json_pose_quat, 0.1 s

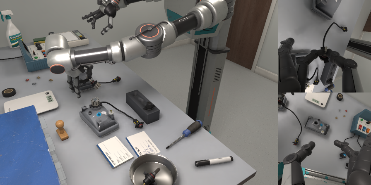R 542 -88 270, 59 15 -79, 56 -79 26, 47, tips 0 -34 144, 23 101 131, 0 31 147, -23 101 131. L 653 195 140, -41 -38 -83, -75 -38 54, 0, tips 0 11 142, 23 -80 144, 0 -5 143, -23 -85 142. Camera 708 1092 630, -26 -80 -55, -95 32 0
{"right": {"position": [0.542, -0.088, 0.270], "rotation": [0.032, 0.890, 0.324, 0.319], "gripper": 0.047, "thumb": [0.000, -0.034, 0.144], "index": [0.023, 0.101, 0.131], "middle": [0.000, 0.031, 0.147], "ring": [-0.023, 0.101, 0.131]}, "left": {"position": [0.653, 0.195, 0.140], "rotation": [0.278, 0.825, -0.485, -0.086], "gripper": 0.000, "thumb": [0.000, 0.011, 0.142], "index": [0.023, -0.080, 0.144], "middle": [0.000, -0.005, 0.143], "ring": [-0.023, -0.085, 0.142]}}

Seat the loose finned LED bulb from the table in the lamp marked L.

{"right": {"position": [0.531, -0.070, 0.282], "rotation": [0.048, 0.852, 0.386, 0.349], "gripper": 0.048, "thumb": [0.000, -0.035, 0.145], "index": [0.023, 0.103, 0.129], "middle": [0.000, 0.032, 0.147], "ring": [-0.023, 0.103, 0.129]}, "left": {"position": [0.645, 0.191, 0.153], "rotation": [0.331, 0.830, -0.433, -0.122], "thumb": [0.000, -0.013, 0.128], "index": [0.023, -0.078, 0.145], "middle": [0.000, 0.028, 0.119], "ring": [-0.023, -0.083, 0.143]}}
